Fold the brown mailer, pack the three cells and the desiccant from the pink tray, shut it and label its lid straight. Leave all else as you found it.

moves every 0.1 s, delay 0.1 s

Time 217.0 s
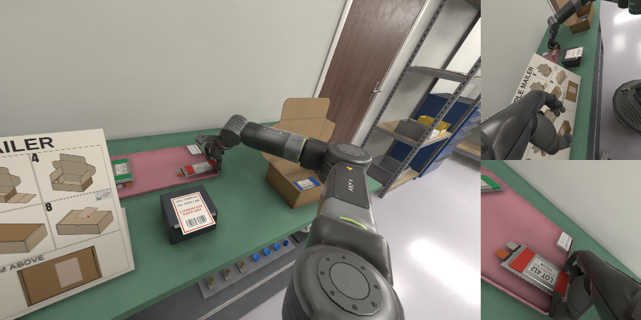C533 R491609404500600500448500586026t516519607i516576608m506544565r490542558l478541553e572557344 L417548256495598483471483406042t515481624i524425625m507425625r490460566l479461559e398534176 E442528

Rt500506498i501494498m500500499r500500499
Rt499500500i499500500m500500501r500500501l500500501
R501502499t499499500i500501500
Rt499498501i500502500
Rt499497501i500503501
Rt499496503i499503503
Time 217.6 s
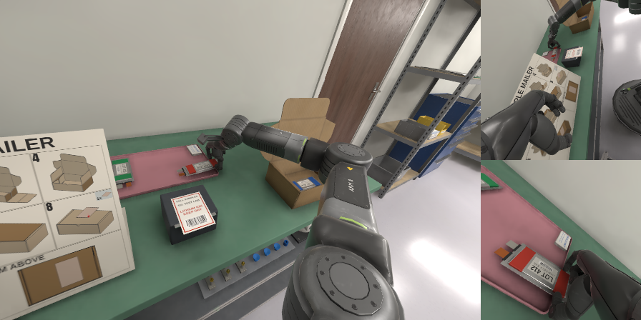C533 R492610405500600500449500586027t517518607i516577607m506544565r490542558l478541553e573557344 L417548256496598483471483406042t515481624i524425625m507425625r490460566l479461559e398534176 E442528

hold
Rt499496503i499502502
Ri499502501
Rt499496502i499502501
R500499498t497492507i499504505m500499504r500500502l500500501
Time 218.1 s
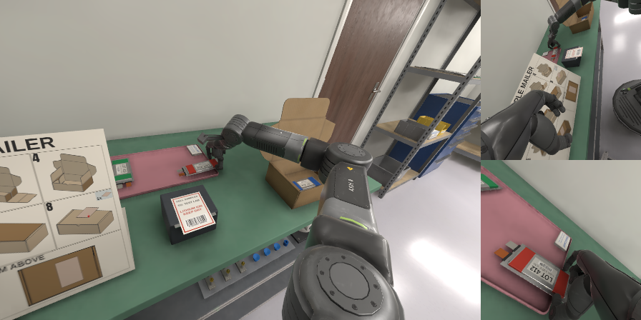C533 R492609405500600500449500586031t516516609i515580610m506544565r490542558l478541553e573557344 L417548256496598483471483406042t515481624i524425625m507425625r490460566l479461559e398534176 E442528

R500494498t497491507i500503505m500500506r500500503
R494492494t497488509i500504507m500500506r500501504l501498503
R483493487t499489508i501504508m500500505r500500502l501498503
R475493483t501497505r500500502l500499502
R477495484t501502503m500500502r500500502l500500502
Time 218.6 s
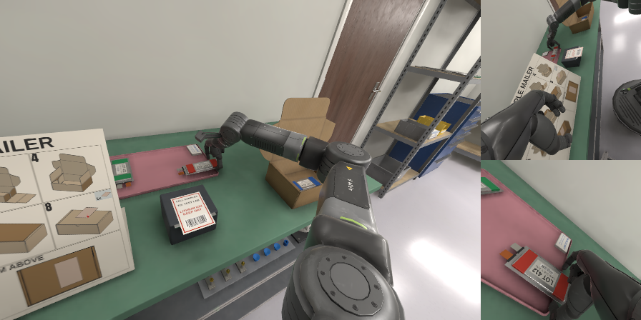C533 R489607403500600500449500586046t513503619i515587619m506544572r490542562l478540556e571557345 L417548256496598483471483406042t515481624i524425625m507425625r490460566l479461559e398534176 E442528

R485498490t501504500r500500502
R494499495t501502500r500499501l501500502
Rr500499501
Rt499500500
Rr500499501l500499501
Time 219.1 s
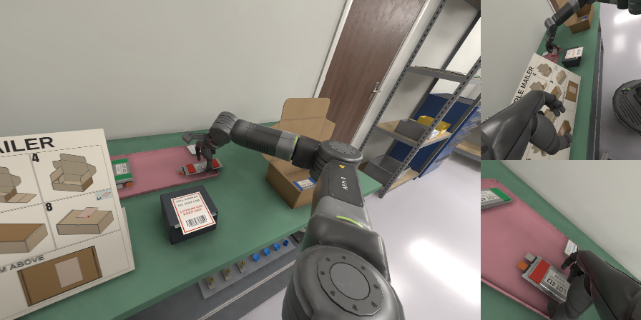C533 R483607399500600500449500586045t515506621i515588622m506544574r490541564l479540559e568557346 L418548256496598483471483406042t515481624i524425625m507425625r490460566l479461559e399534176 E442528

hold
Rr500499501
R499498499
hold
Re500496501
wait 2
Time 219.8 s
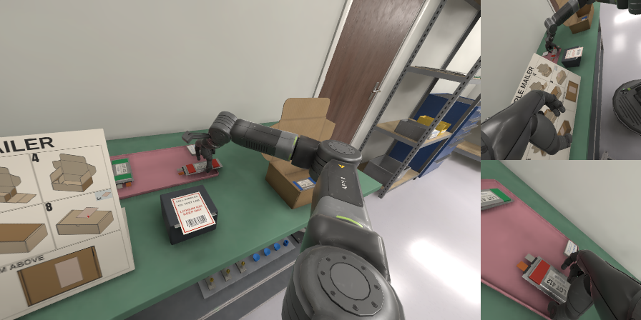C533 R482607399500600500449500586045t513506621i515588622m506544574r490540566l478539560e568557346 L417548256496598483471483406042t515481624i524425625m507425625r490460566l479461559e399534176 E442528

hold
R500505500500503500500
R499509502500505500500t502501498i500498497
R500511502500505500500t502503499i500497500
R500507500t502508499i500494500m500500498r500500498l500501498
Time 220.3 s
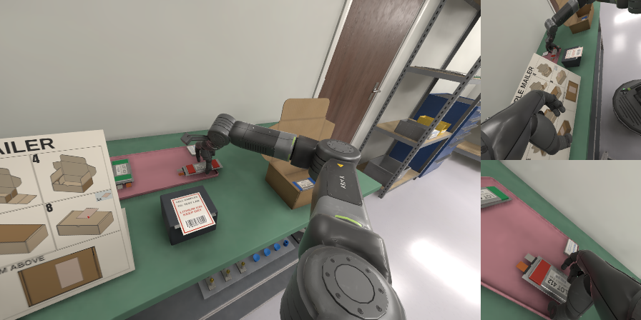C533 R482609400500600500451500587044t514506621i515587622m506544574r490540566l478539560e567557347 L417548256496598483471483406042t515481624i524425625m507425625r490460566l479461559e398534176 E442528

R501505499t500503494i499498494m500500501r499500500l501500500
R501506498t500502499i500498499m500500501
R501507499t500505499i500495499m500500498r500500498l500500499
R500506499t500511499i501489499l501500497
R501508499m500500497
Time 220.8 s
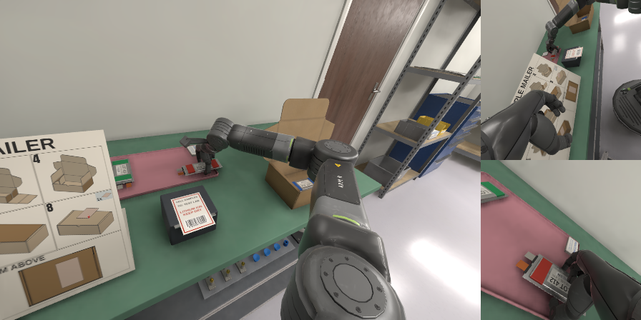C533 R482611401499600500453499588038t515510618i515582619m506544574r490540565l479539559e566557347 L417548256495598483471483406042t515481624i524425625m507425625r490460566l479461559e398534176 E442528

R501509499m500500497r500500497l501501497
Rt502508499i501495499m500500497l501500497
R501507499m500500497r500500497
R501504499m500500497r500500497l500500498
R501500499
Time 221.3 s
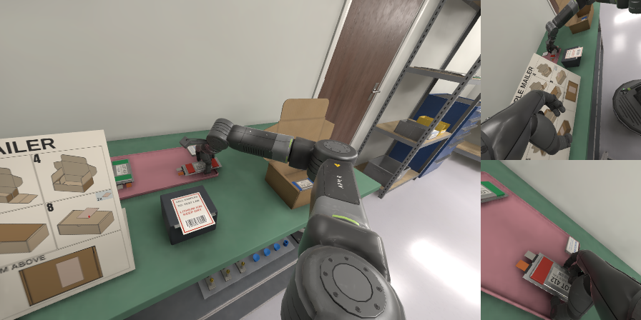C533 R481611401499600500453499589032t514514615i515578617m506544568r490540561l479539554e566557348 L417548256496598483471483406042t515481624i524425625m507425625r490460566l479461559e398534176 E442528

R501492499t502508499i501495499m500500497r500501497l500501498
R501485499
R500484498i500495498m500500497
Ri500494498m500501498r499501499l500501499
hold
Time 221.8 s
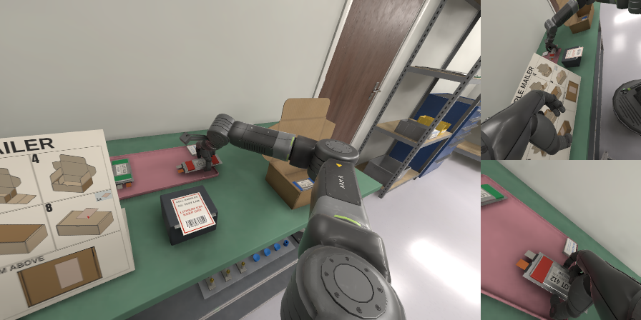C533 R482608400500600500453500588029t516516615i516577617m506544564r490541557l479540552e567557347 L417548256496598483471483406042t515481624i524425625m507425625r490460566l479461559e398534175 E442528

Rr500501499
Rt499503499i500497499r500502499l500501499
R503492497t499503498
R507482491
R514471482t500503498i500497498
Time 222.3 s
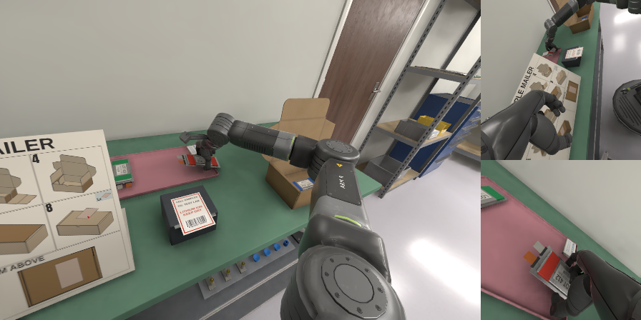C533 R482607400500600500453500588026t516518614i516575616m506545563r490543556l478542551e567557347 L417548256496598483471483406042t515481624i524425625m507425625r490460566l479461559e398534175 E442528

R522465471
R530465462
R534469458t500504498i500497498
R536474455e535504478
R536476455e534507475
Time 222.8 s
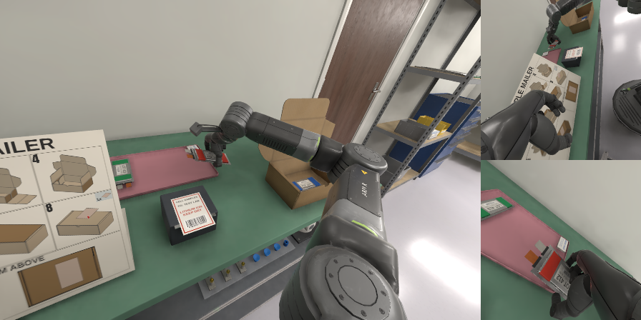C533 R491594389499600501453499588026t515518613i516575614m506545563r490543556l478542550e580555340 L417548256496598483471483406042t515481624i524425625m507425625r490460566l479461559e398534175 E442528

R538478456i500497498e533511473
R542479460
R548482470
R555486484
R559491499
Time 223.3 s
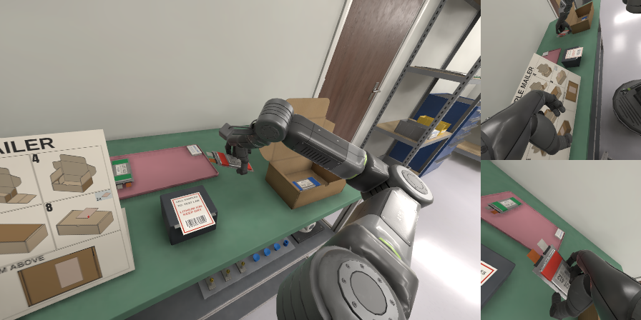C533 R512583368499600501453499588026t516519612i516575613m506545563r490543556l478542550e597560326 L417548256496598483471483406042t515481624i524425625m507425625r490460566l479461559e398534176 E442528

R560496509e525513460
R558500516e519513465
R557502521e514512471
R555503524500500499500e510509478
R554504526e508507482
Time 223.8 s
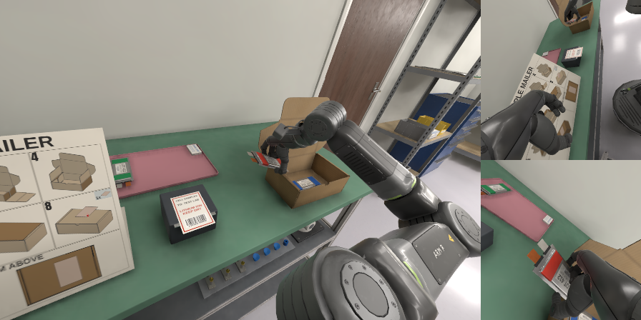C533 R538581371500600500453500588026t516519612i516575613m506545563r490543556l478542550e609565307 L417547256496598483471483406042t515481624i524425625m507425625r490460566l479461559e398534176 E442528

R554506526t501504498e504505489
R554506527e502506493
R551505527
R548505525t500503499
R540504520
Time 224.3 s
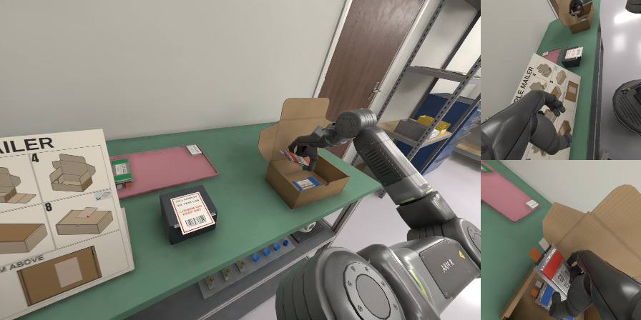C533 R566585386500600500453500588026t517519611i516575613m506545563r490543556l478542550e610568302 L417548256495598483471483406042t515481624i524425625m507425625r490460566l479461559e398534176 E442528

R531502515i500496498
R519501510
R508499504
Rt499504499
R499498499
